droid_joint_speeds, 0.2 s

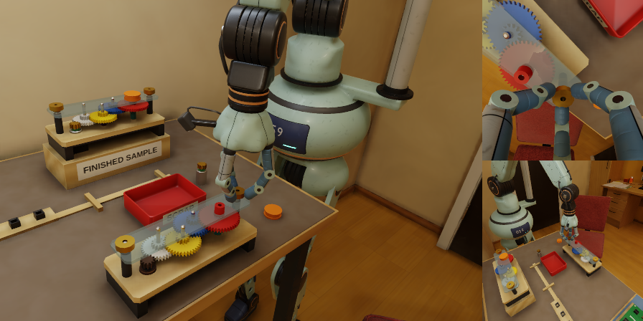R joints -16 33 107 -3 34 -167, 456 133 106, 0 0 -100, -100 -9 0, 21, tips 0 -18 147, 15 10 147, -16 9 147. Torso joints 305. Base. Camera 902 434 452, -73 -49 -48, -60 80 10

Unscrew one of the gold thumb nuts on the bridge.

[0.00, -0.01, 0.01, 0.00, 0.00, 1.41, 0.81, 0.000, -0.027, 0.002, 0.028, 0.016, 0.002, -0.028, 0.009, 0.002, 0.000, 0.000, 0.000, 0.00]
